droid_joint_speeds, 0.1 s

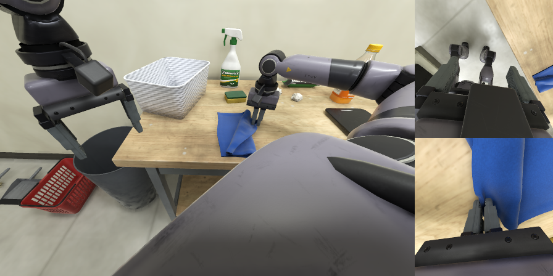R joints 56 98 -55 109 -86 90 -103, 321 -506 16, -1 -1 -100, 91 42 -1, 9. L joints 113 -4 -86 72 -69 99 -102, 398 -60 162, 0 0 -100, 0 -100 0, 94. Torso joints 302. Camera 118 -56 352, 53 -50 -68, -68 -73 0

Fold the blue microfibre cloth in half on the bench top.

[0.00, -0.04, 0.02, -0.02, 0.00, 0.03, 0.03, 0.95, 0.00, 0.00, 0.00, 0.00, 0.00, 0.00, 0.00, 0.00, 0.000]
